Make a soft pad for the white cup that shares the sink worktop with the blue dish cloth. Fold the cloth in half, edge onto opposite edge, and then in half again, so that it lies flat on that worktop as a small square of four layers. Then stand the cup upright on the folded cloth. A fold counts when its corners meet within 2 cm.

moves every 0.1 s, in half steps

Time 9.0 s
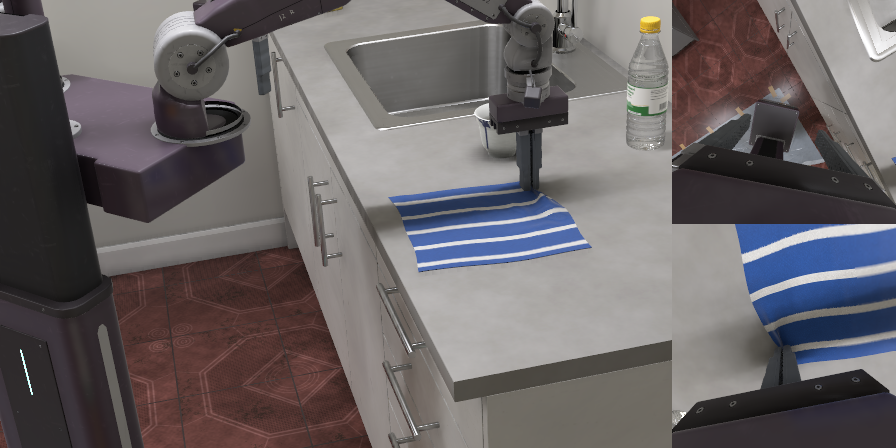C527 R558695649500600500401500483002e502598640 L440666711500600500583500444110e392561694

R489478494500502500500
R482454490500504500500
R475432486499506502500
R466418481
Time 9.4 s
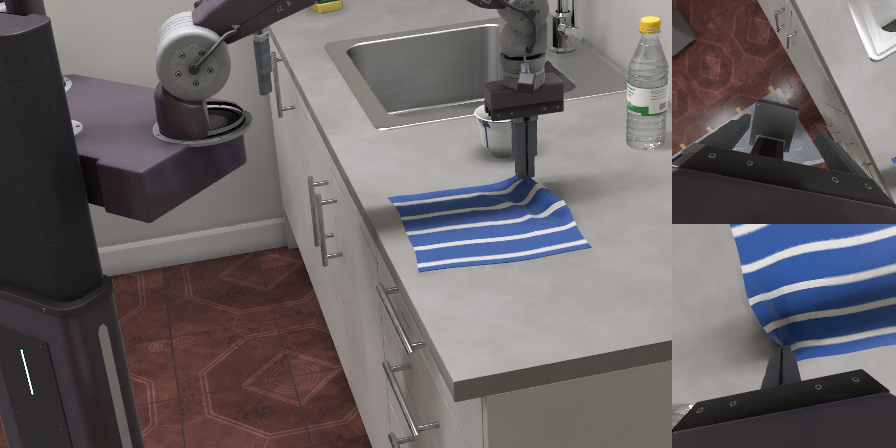C527 R556689648501600500401501485002e498589639 L441667711500600500583500444110e392561694

R458414476
R451418471
R444424473
R430444477
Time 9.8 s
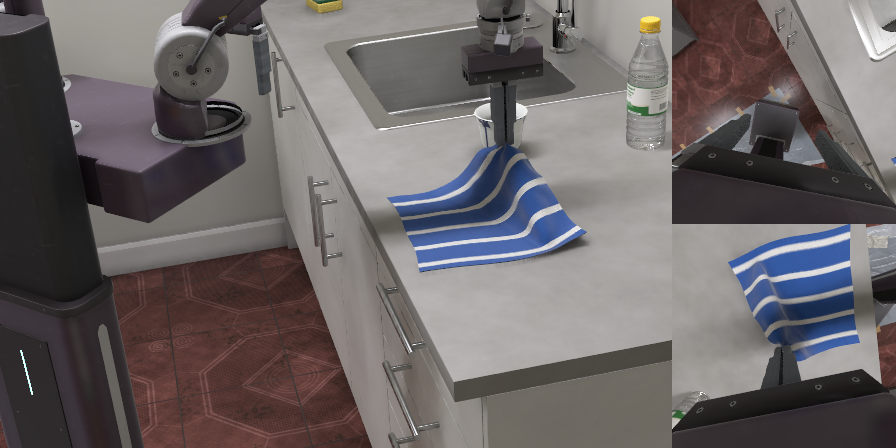C527 R546670642501600500401501487002e488575635 L441666711500600500583500444110e392561694

R415468483
R410500493
R410526504
R416546512
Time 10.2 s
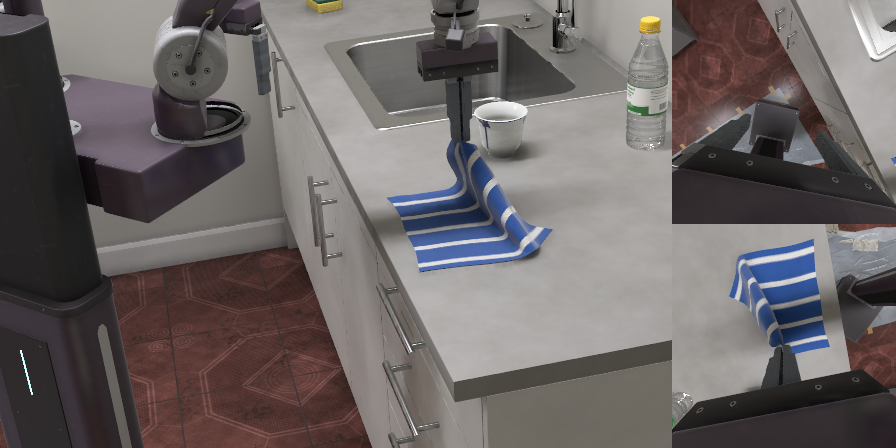C527 R531668640501600500401501487002e477564634 L440666711500600500583500444110e392561694

R425556516
R436560517
R445558514
R455552510
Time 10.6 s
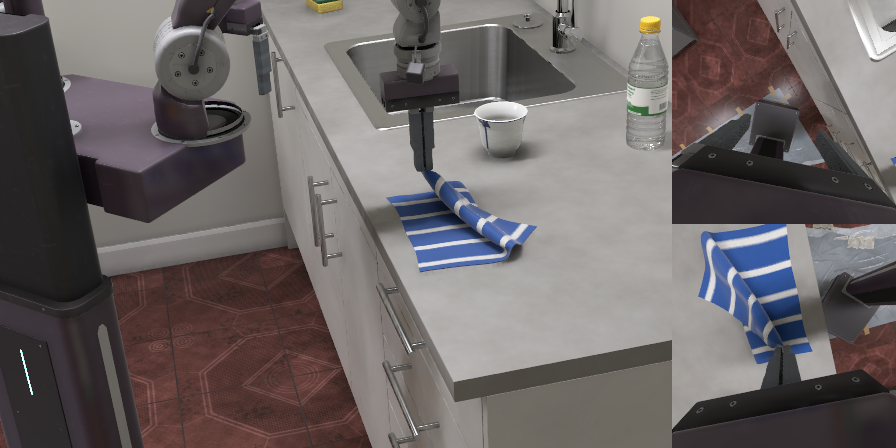C527 R515682644500600500401500486002e476564637 L441666711500600500583500444110e392561694

R464544507
R475534506
R482526505
R489512503
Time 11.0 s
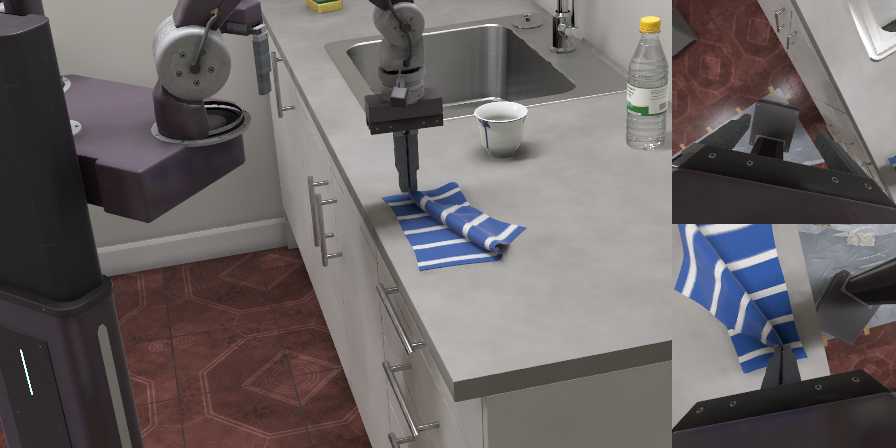C527 R510690645500600500401500486002e479567639 L441666711500600500583500444110e392561694

hold
R498498499
hold
hold
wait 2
